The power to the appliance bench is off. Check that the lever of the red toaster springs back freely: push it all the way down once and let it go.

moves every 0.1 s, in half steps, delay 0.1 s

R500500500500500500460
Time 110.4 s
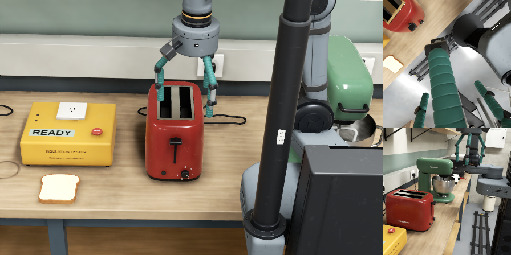C534 R512693556500600499600500505128e571626558

R496502514503504501460
R493504536504510501460
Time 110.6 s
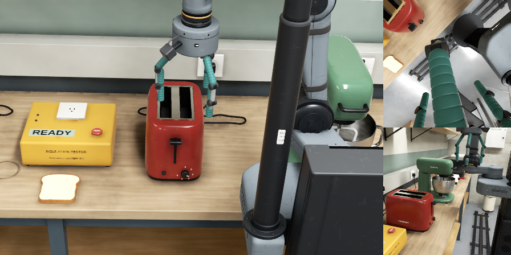C534 R512693557500600500600500504122e571626558

R488512559507516502460
R485524575509520503460
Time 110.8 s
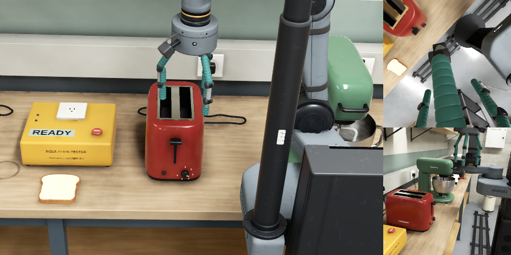C534 R511694563499600502600501498105e570626559

R484536579512522504460
R484548573512524504460
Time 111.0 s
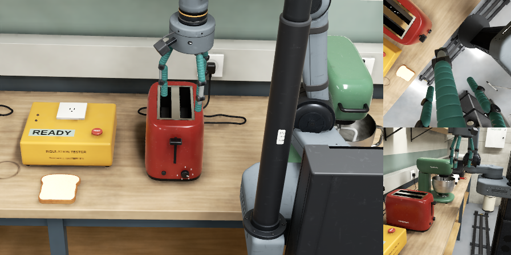C534 R509697570499600505600502492092e569626560

R486560564512524504460
R487568557514522504460
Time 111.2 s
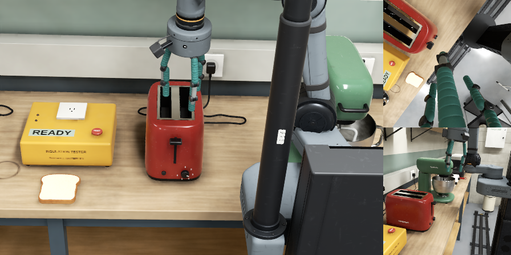C534 R507705579498599511598504480069e567627562

R491574547514522504460
R492578539513524506460
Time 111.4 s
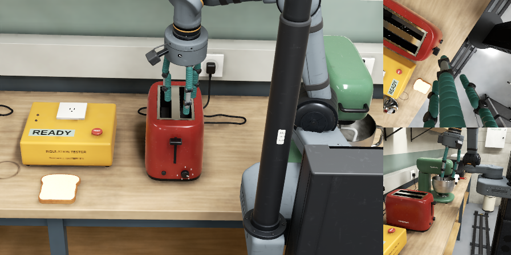C534 R506711583499599515597505474055e566628563

R493578530513522506460
R494574521512520504460
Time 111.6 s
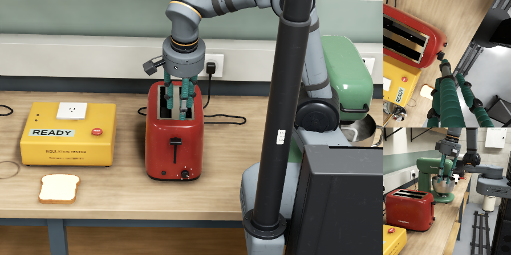C534 R505722588499598520593509464033e561630564

R496564514509518503467
R499550509508512504500
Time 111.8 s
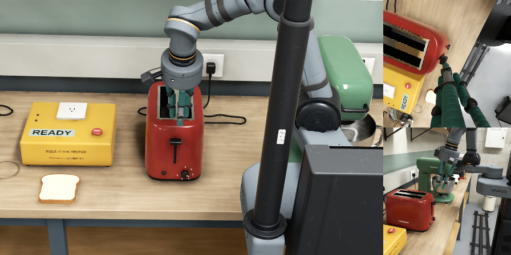C534 R505729590500597524590511458015e558631564

R499530504503508503500
R500512500
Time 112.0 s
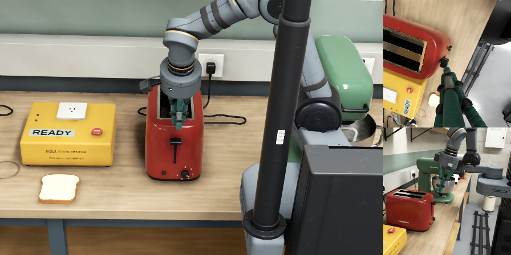C534 R505733590500597525589512455003e557632564

R500502500501500502500
hold
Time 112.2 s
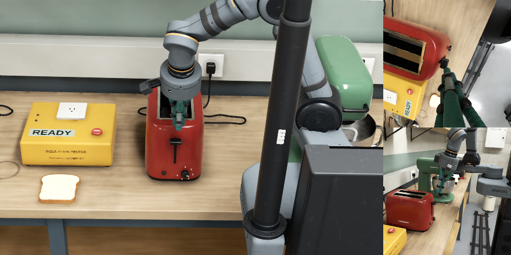C534 R505733590499597525588513455002e556632565

hold
R497514505
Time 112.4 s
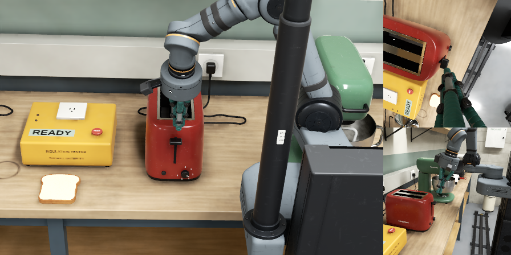C534 R505733590499597526588513455002e556632565

R494538515
R493552517500498500500
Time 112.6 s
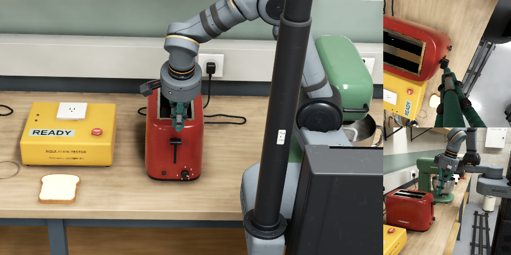C534 R505735591499597526588513455002e556632565

R494554513
R496550506
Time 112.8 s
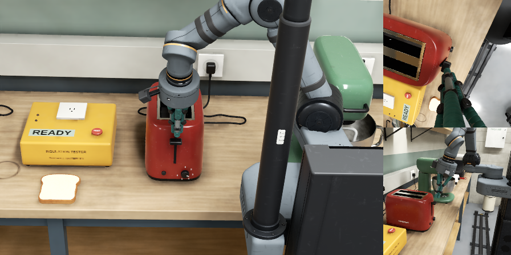C534 R504743593500597525589512455002e551636567

R498544501
R500544500
